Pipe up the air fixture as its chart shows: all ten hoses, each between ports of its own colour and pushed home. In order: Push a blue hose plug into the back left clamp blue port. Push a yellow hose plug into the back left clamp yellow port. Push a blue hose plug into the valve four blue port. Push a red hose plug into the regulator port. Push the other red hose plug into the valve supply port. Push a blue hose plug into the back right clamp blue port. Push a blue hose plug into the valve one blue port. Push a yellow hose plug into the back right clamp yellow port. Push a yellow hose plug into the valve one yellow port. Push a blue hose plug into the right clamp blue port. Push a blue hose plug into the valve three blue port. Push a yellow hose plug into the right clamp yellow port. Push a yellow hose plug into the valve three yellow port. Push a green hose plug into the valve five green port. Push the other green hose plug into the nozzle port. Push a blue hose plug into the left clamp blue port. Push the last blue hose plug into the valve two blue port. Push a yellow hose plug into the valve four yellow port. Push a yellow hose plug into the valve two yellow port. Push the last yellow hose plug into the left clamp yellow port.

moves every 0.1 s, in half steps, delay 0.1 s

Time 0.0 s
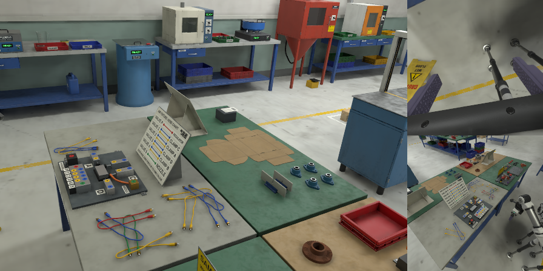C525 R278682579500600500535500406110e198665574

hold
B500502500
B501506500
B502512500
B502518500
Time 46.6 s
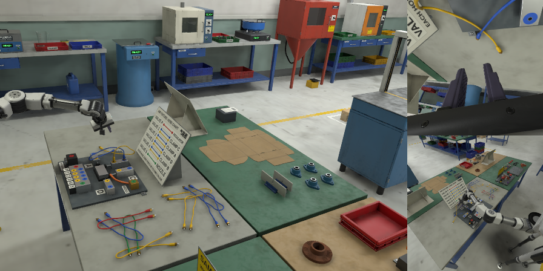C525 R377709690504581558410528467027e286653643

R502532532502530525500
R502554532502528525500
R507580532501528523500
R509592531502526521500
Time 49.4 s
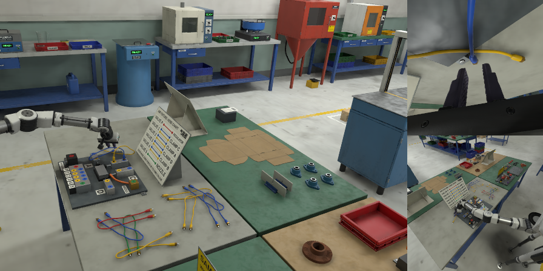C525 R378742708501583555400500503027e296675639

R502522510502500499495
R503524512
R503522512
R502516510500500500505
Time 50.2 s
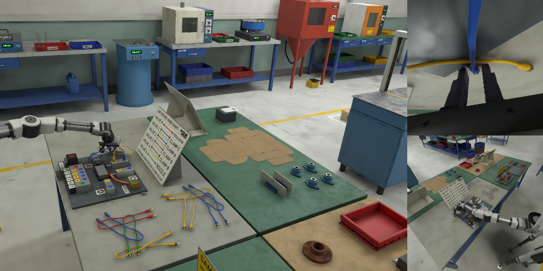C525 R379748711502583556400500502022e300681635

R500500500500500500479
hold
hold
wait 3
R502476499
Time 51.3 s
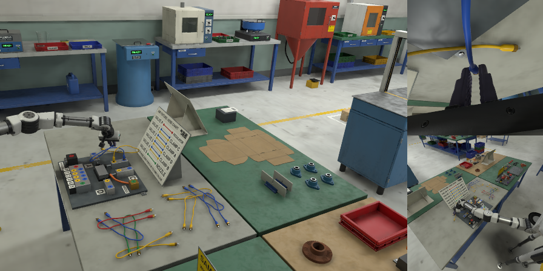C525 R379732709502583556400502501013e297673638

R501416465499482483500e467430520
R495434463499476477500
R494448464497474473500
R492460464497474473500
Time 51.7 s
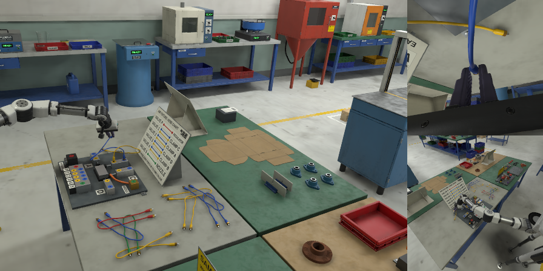C525 R379720703506582557402516487013e289660642

R492466464496474474500
R494470464496474474500
R494474464496474474500
R493478462496474474500
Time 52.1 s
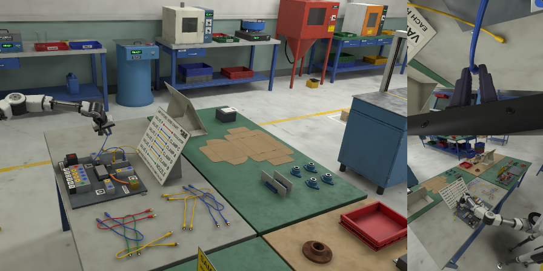C525 R377713695511582556411533470013e282655646

R493482462493474473500e472478510
R493484462493474473500
R493486462493474473500
R493492462493474473500
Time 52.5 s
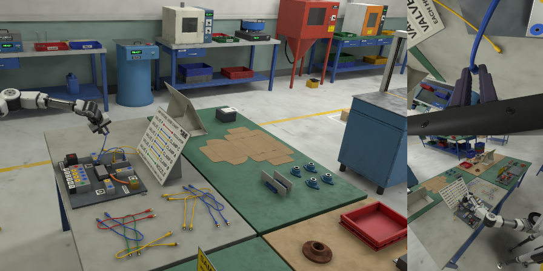C525 R376710687517581556426548453013e276652647

R493494462491476473500
R496498458491476473500
R496500458489476472500
R499500455489476472500
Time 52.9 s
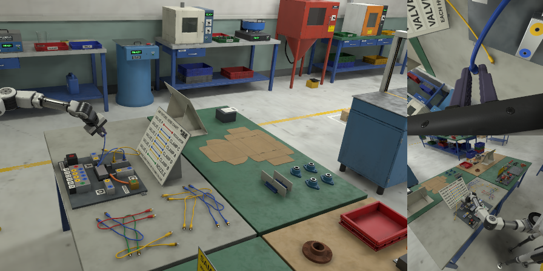C525 R375709679523581554446557439013e271652649

R497500456489476472500e481500506
R499502455487478473500e483500505
R497502456487478473500
R496502454485478474500
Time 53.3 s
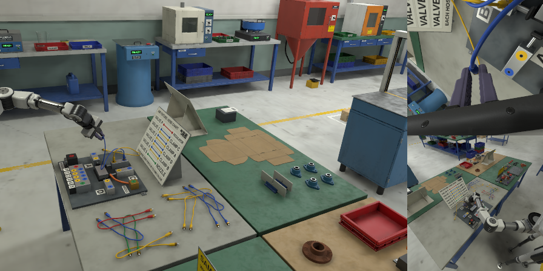C525 R374709669531580552471560425013e267652651

R498504453485478474500
R499504451483478475500
R499506451483478475500
R498504449481478475500
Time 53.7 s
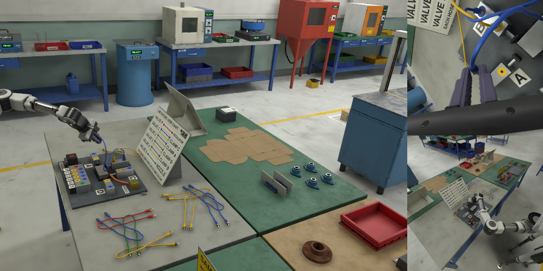C525 R374710660537579548491555417013e265656652

R497504447479478476500e492516506
R497504445479480476500
R495506441480480478500
R494506440478478479500
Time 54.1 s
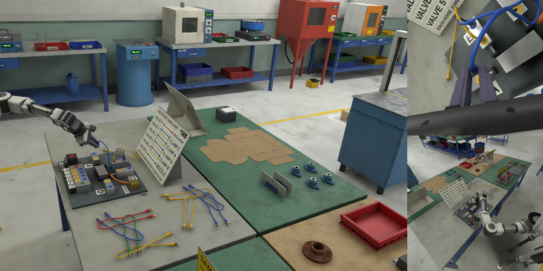C525 R374710649544579544513543410013e263660654

R493506436476478479500
R491508432476478479500e499522503
R491508430477478481500
R491510426475478482500
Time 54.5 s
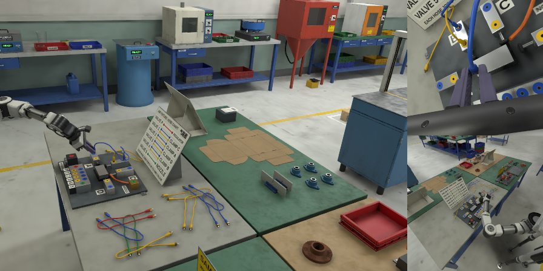C525 R372712636549579538532525409013e263665654

R491514421475478482500
R486518419475478482500
R480526422476480484500
R475552439483488490500e500544500
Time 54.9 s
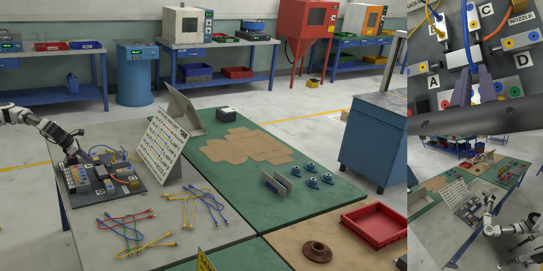C525 R369715620553578532548504412013e265674654

R474576463492494497500e494542500
R483576485497498499500e493538499
R496556495
R500534500
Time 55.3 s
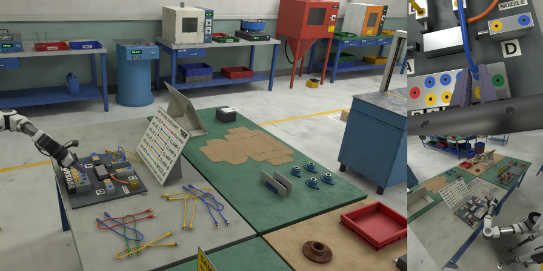C525 R366729615554578531550500414013e264682654

hold
hold
hold
R500500500
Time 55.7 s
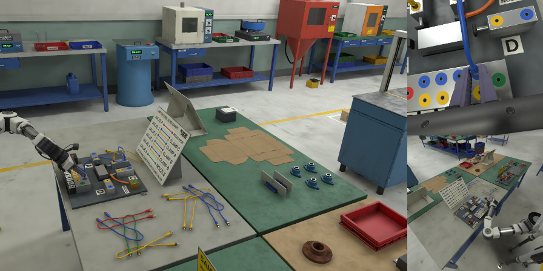C525 R366731615554578531550500414013e264683654

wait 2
R499504498
R497510499
R497514499
R500512500
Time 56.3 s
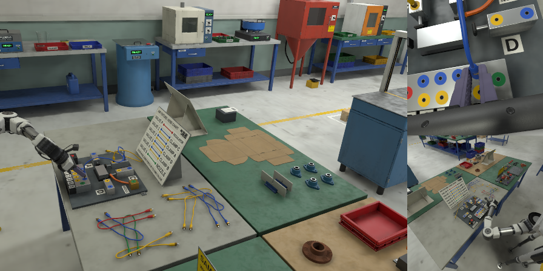C525 R366732615554578531550500414013e264684654

R500510500
R500510500
R500512500
R502514499
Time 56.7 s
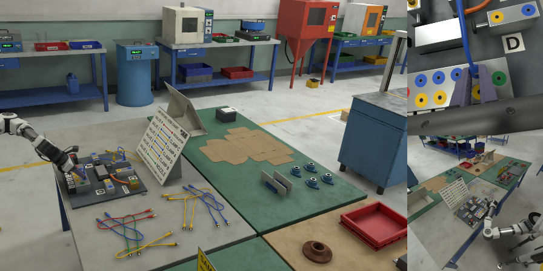C525 R366733615554578531550500414013e264685653

R502516499
R502520499
R502522499
R502522499
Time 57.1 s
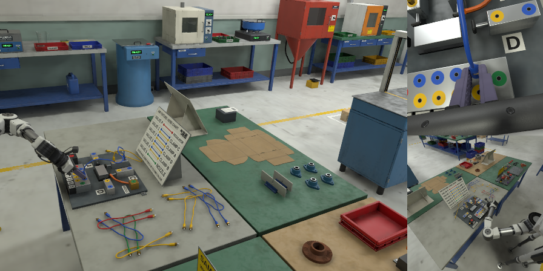C525 R366735615555578532550500414013e264686653

R502522499
R502524499
hold
R500524500
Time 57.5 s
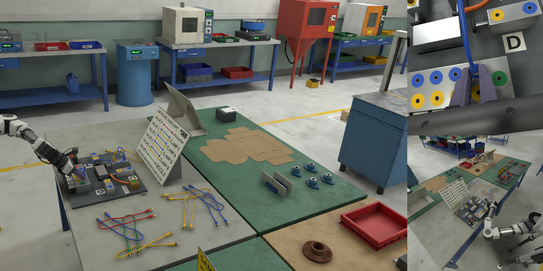C525 R366735615555577532550500414013e264687653

hold
hold
hold
R502514499e504494500
R502508499
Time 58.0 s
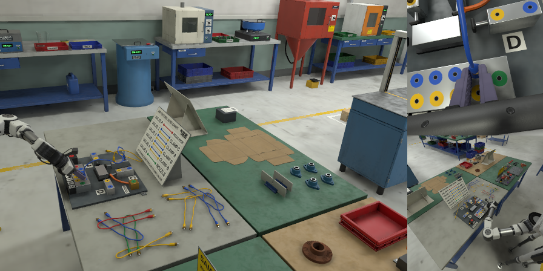C525 R366735615555577532550500414013e264687653

R502502499
R502496499
R500492500
R500490500
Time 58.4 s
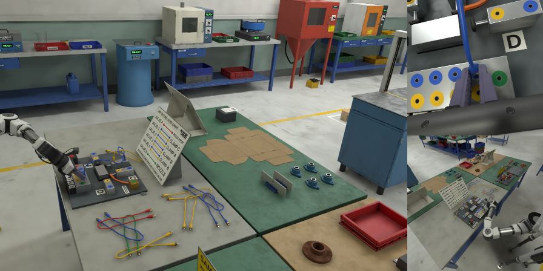C525 R366735615554579531550500414013e265685653

hold
hold
hold
hold
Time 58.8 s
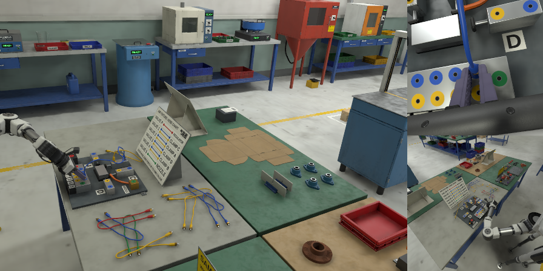C525 R366735615553579531550500414013e265685653

R500498500
R500502500
R500506500
R500510500
R500514500
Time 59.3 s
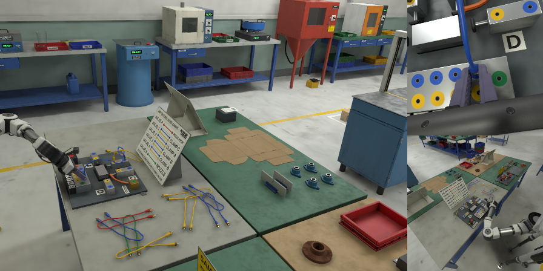C525 R366735615554578531550500414013e264686653

R500516500
R500518500
R502518499
hold
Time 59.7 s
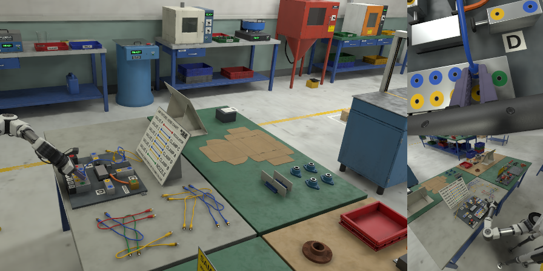C525 R366735615555577532550500414013e264686653

hold
R503512501
R503508501
R500502500
R500498500
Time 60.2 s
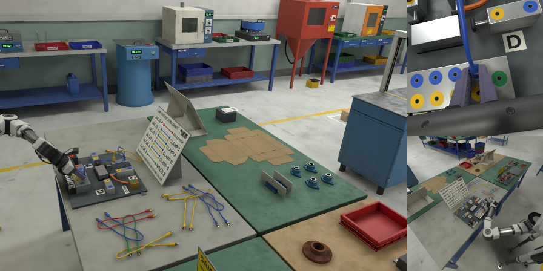C525 R366735615554578531550500414013e264686653

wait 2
R500500500
R500500500500500500514
R500502500500500500512
Re499494503
hold
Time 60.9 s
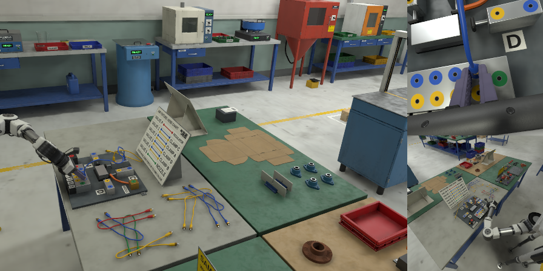C525 R366735615554579531550500414013e264686653

hold
hold
R499498498
R494490496
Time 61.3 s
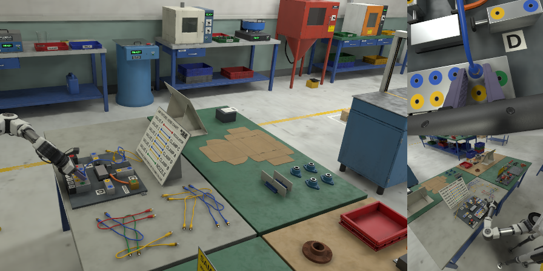C525 R366735615554579531550500414025e264685653

R485478491
R478462488
R472452484
R472446485e490468506
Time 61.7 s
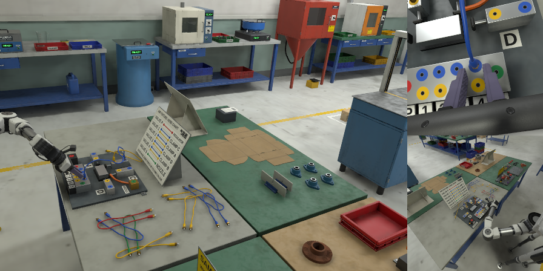C525 R362729612554578531550500414025e263683654

R475448487
R483456490
R489468494
R495484498
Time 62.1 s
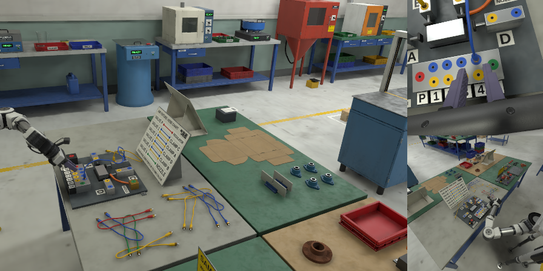C525 R358719610554578531550500414025e262678655

hold
hold
R508494488505506502500
R514488477510514504500
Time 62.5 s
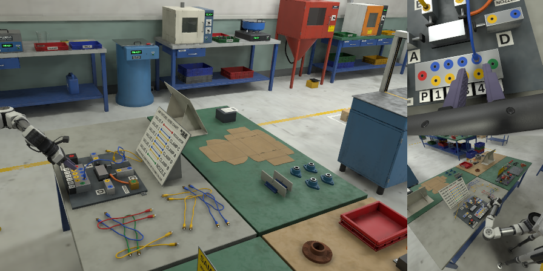C525 R358719610554578531549501413025e263677655

R523482462516522506500e547464487
R527478456519526509500e555458481
R531476450522530510500e562454477
R531478450522530510500e560462473
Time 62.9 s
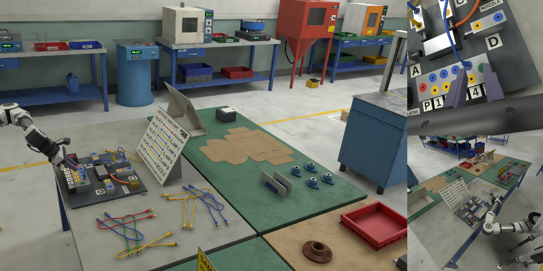C525 R365714600554578532530517406025e273670651

R534476451521530509500e556458473
R533482449521530509500
R535482453523530508500
R534486456524528510500
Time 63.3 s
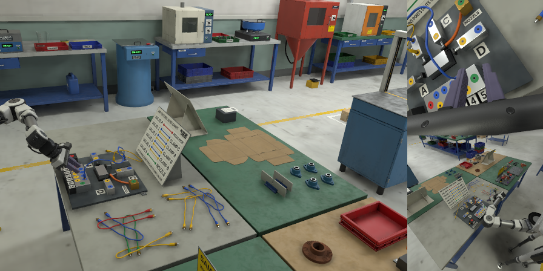C525 R371710591556577532511531406025e285662645

R531488461524528510500
R530492464522528510500
R532494467522530510500e535470468
R533496469524530510500
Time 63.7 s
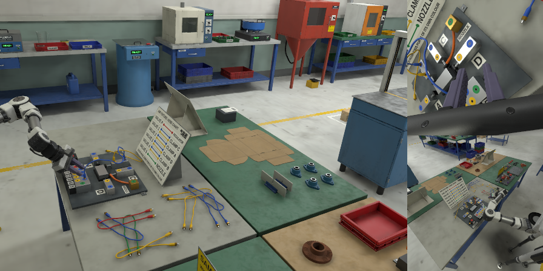C525 R377709584557576533490546412025e293656639

R531498470524530510500
R530500473524528510500
R531500474524528510500
R530502473524528510500
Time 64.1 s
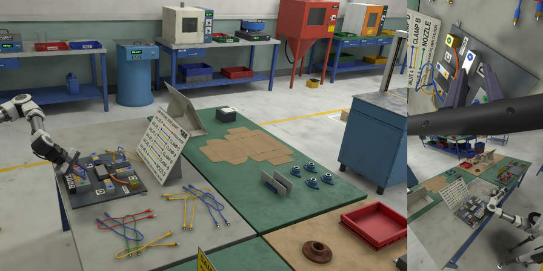C525 R384708578558574534469558425025e300652632

R530502473523528508500
R531502474524528510504e524482469
R532502478524528510500e522480469
R535500479524528510500
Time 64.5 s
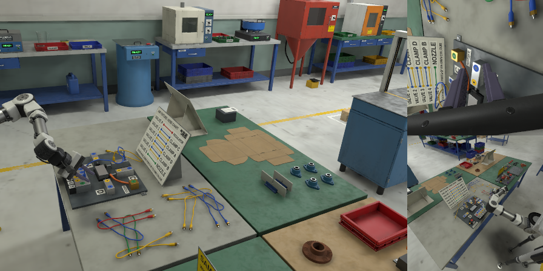C525 R391709572560573534450567445025e305649626

R534502482524528510500
R534504482524528510497
R532504483524528510500
R532502483524528510500
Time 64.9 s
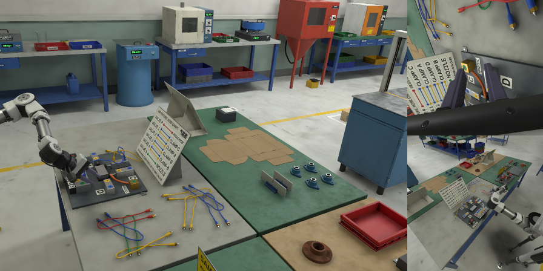C525 R397710569561571535437570465029e309647620

R534504482524528510500
R534504482524528510500e517490469
R534506484524528510500e517490469
R533504486525526509500
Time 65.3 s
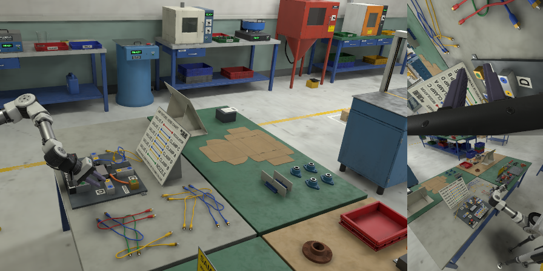C525 R404711566562570534428569491026e313646614

R534504488525526509500
R535504485525526509500
R537504485525528509504
R538508487526528511500
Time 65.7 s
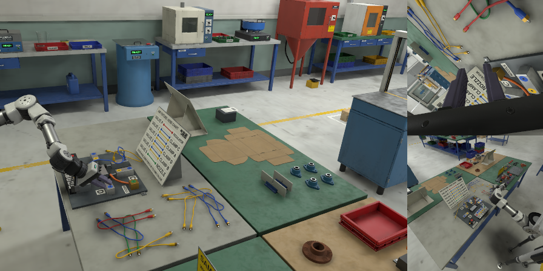C525 R411711563564568535424563516026e317646608

R536508487526526511500
R536508487525526509500
R536508487525526509497e515500468
R537508489525526509500
